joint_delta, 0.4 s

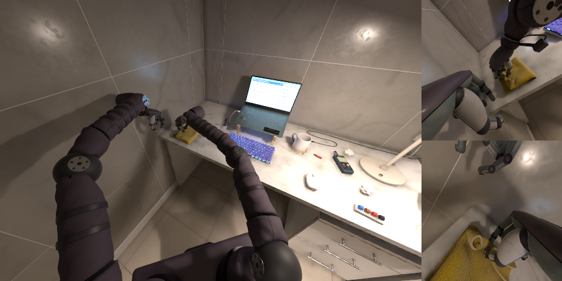R joints 11 84 77 46 -88 47 -16, 880 -27 36, 23 6 -97, 68 70 20, 0, tips 14 36 139, 15 55 140, 7 38 65, -9 37 57, -23 35 52. L joints 7 56 43 52 -43 55 -16, 804 111 143, 0 0 -100, -76 64 0, 18, tips 15 -18 140, 15 -66 141, 6 -35 80, -9 -32 70, -23 -32 62. Torso joints 366. Camera 56 -21 667, 72 -19 -67, -26 -97 0

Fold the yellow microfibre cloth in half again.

R515494495527495496517500t501495500i501502499m500499506r500498505l500498505 L500500500500500500500501t500501500i500500500m500500500r500500499l500500500
